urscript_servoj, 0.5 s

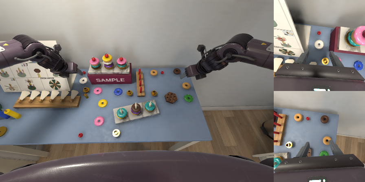R joints 109 65 -122 106 -52 -8 -64, 553 -304 138, 41 9 -91, 21 -98 0, 68. L joints 104 59 -120 92 -51 -8 -56, 602 345 123, 43 1 -90, 2 -100 0, 70. Torso joints 757. Base. Head -2 56. Camera 127 -3 636, 55 -2 -83, -4 -100 0
servoj([1.9048, 1.1347, -2.1248, 1.8428, -0.9011, -0.1310, -1.1178]) # right
rq_move(98) # right
servoj([1.8176, 1.0270, -2.0945, 1.6138, -0.8847, -0.1334, -0.9790]) # left
rq_move(93) # left
set_torso([0.757])
set_base([0.000, 0.000, 0.0000])
set_head([-0.0363, 0.9785])

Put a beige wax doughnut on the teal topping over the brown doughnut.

servoj([1.7545, 1.1195, -2.1305, 1.6680, -0.7523, -0.0999, -1.2614]) # right
servoj([1.8249, 1.0299, -2.0927, 1.6179, -0.8924, -0.1319, -0.9780]) # left
set_torso([0.754])
set_base([0.000, 0.000, 0.0001])
